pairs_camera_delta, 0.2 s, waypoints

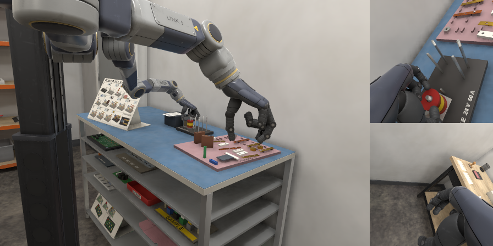R 144 30 603, -3 97 25, 100 3 0, 49, tips 15 14 125, 24 79 126, 6 78 125, -10 40 66, -21 40 60. L 32 -8 1524, 1 99 13, -100 1 0, 20, tips 17 -23 106, 17 -70 108, 6 -45 63, -10 -43 56, -22 -42 51. Base. Camera 428, 4 -97 -25

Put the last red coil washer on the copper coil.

R: position x=+0 y=+0 z=+0 grip=+1 thumb thumb_x=+0 thumb_y=+0 thumb_z=+0 middle middle_x=+0 middle_y=-1 middle_z=+0 little little_x=+0 little_y=+0 little_z=+0 | L: position x=+0 y=+0 z=-1 grip=+2 thumb thumb_x=+0 thumb_y=+2 thumb_z=+0 index index_x=+0 index_y=-2 index_z=+0 middle middle_x=+0 middle_y=+0 middle_z=+0 ring ring_x=+0 ring_y=+0 ring_z=+0 little little_x=+0 little_y=+0 little_z=+1 | base forward=+0 left=+0 turn_left=+0.0
